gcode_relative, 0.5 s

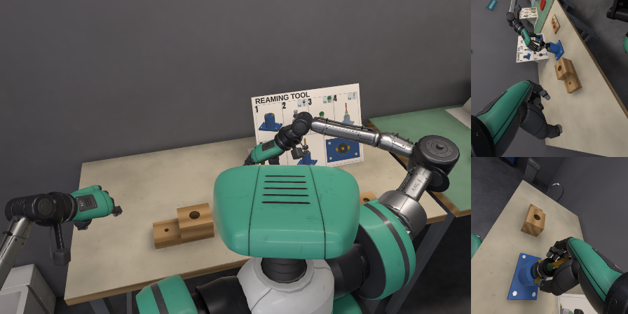R 447 -198 149, -1 -1 -100, 50 86 -2, 51, tips 15 14 125, 21 80 125, 4 79 126, -12 80 122, -28 82 109. L 426 271 229, 49 4 -87, -9 100 -1, 41, tips 16 -9 125, 15 -84 126, 7 -44 74, -9 -40 66, -21 -39 60. Base. Camera -217 224 879, 69 -34 -64, -45 -89 0

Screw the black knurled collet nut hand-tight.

T1 G91 G1 X1.3 Y-0.5 Z1.2 A1.0 B0.1 C53.8 S50.8
T2 G91 G1 X0.0 Y0.0 Z0.0 A0.0 B0.0 C0.0 S40.3
